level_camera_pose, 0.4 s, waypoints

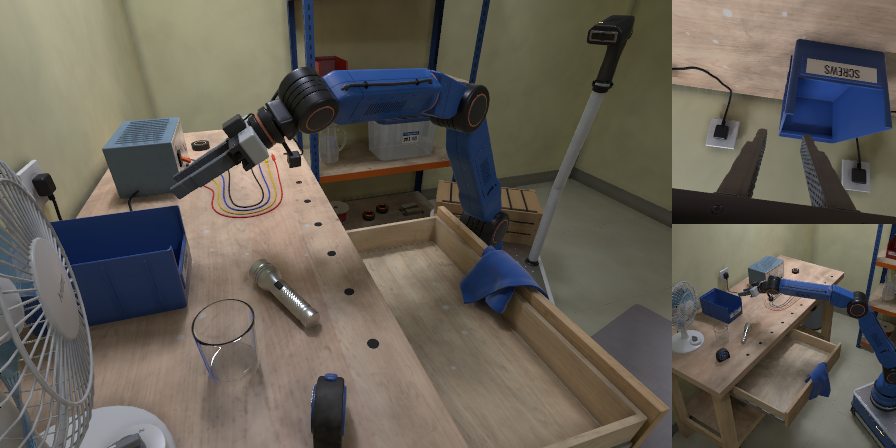R -283 278 589, -85 47 -24, 27 0 -96, 43. Camera 1324, -1 53 85, 100 1 0
R429569397415547476527500404043

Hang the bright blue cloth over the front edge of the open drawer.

R444558402415547476527500404057
